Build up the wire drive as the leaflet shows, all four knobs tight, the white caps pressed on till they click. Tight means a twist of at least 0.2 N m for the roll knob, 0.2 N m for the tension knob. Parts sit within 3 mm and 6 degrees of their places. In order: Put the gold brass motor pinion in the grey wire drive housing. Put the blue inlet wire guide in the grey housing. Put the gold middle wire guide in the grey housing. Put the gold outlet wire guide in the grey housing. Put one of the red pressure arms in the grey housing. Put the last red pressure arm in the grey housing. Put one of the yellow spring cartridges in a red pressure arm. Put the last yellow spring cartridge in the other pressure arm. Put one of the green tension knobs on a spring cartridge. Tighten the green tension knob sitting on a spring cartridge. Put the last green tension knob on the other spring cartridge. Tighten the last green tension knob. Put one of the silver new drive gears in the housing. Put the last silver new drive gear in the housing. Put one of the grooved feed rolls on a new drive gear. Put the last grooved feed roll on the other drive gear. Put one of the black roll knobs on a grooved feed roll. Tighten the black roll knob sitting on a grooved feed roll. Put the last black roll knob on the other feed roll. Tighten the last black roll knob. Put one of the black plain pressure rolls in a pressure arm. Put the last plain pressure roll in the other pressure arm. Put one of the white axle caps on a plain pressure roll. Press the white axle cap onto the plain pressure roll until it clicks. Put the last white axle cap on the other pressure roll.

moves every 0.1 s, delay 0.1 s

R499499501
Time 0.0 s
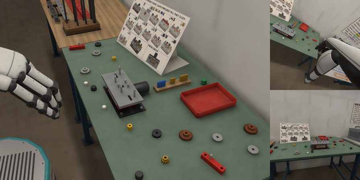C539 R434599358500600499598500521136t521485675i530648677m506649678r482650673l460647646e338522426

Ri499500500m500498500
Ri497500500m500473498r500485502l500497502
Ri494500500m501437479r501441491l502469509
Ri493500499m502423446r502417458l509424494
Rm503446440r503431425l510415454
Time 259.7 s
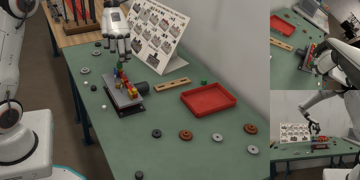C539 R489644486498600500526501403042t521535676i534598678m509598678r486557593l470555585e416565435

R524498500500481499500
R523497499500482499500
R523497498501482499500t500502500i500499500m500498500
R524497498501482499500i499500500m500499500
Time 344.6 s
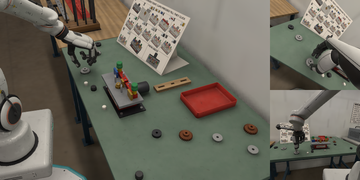C539 R440673517501600499591500542036t521538677i534595678m509595678r486557594l470555585e393555412

R500513501t500502500i500499500m500499500r500500499l501500500
R500510501t500504500i500498500m500498500r500500499l500500499
R500507500t500497501i500501501m500500501r500500502l500500501
R500504499r500500501
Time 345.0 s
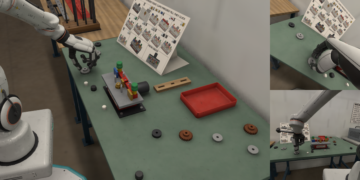C539 R440678518500600498591500542028t521543676i534592678m509593678r486557593l470555584e394555415

R500501499i500501500
hold
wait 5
Rt500506500i500495500m500494500
hold
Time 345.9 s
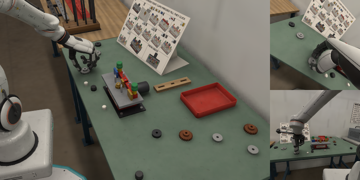C539 R440679518501600498591500542031t521540677i534593678m509593678r486557594l470555585e394556416

Rt500506500i500495500m500494500
Rt500505500i500495500m500494500
Rt500505500i500495500m500494500
Rt500502500i500495500m500494500
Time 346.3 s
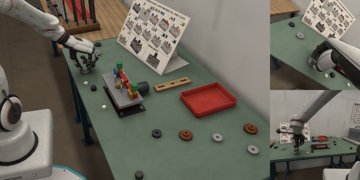C539 R440679518501600498591500542016t522547677i534586678m509584679r486557594l470555585e394556416

Rt500500499i500495500m500499499
Ri500495500
Ri500495500
Rt500501500i500499500m500499500
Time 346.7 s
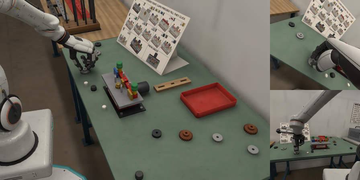C539 R440679518501600499591500542013t522547677i534580678m509583678r486557594l470555585e394556416

Rt500507499i499498499m500497499r500500499l500500499
Rr500501496l501501497
Rt500507498i499497499m500496499r500500496l501501496
Ri499496499r500500496l501501496
